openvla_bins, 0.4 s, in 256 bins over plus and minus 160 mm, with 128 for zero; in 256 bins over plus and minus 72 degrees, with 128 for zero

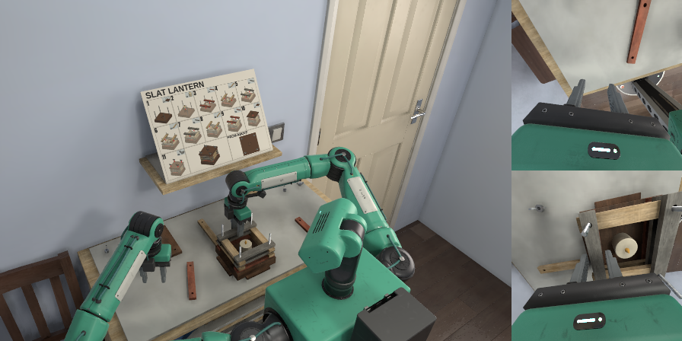R -67 214 1486, -4 81 58, 54 50 -67, 33. L -303 320 1223, -4 82 58, 100 1 6, 44. Base. Camera 1139, 4 -81 -58

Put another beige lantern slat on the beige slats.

128 123 125 128 128 128 76 130 127 133 128 127 127 102 128 128 128
